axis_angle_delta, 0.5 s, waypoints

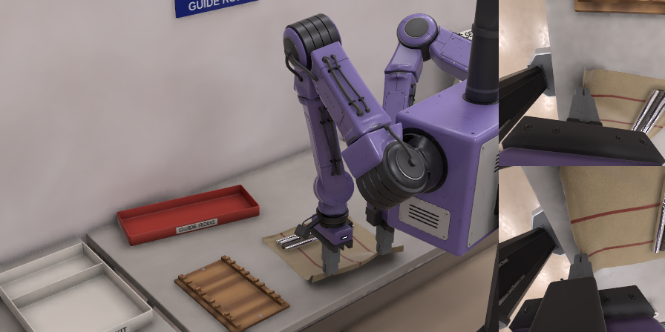R 245 -6 843, 0 0 -100, 96 -28 0, 2. L 285 139 840, 0 -1 -100, 96 -28 0, 2. Base. Camera -582 1209 1815, 64 -61 -46, -70 -72 -2

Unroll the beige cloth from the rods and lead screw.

right position: -0.1 0.0 -1.8; gripper: 0.0
left position: -0.1 0.2 -1.8; rotation: -0.35 -0.92 0.15 0.2; gripper: 0.3
base: 0.0 0.0 0.0
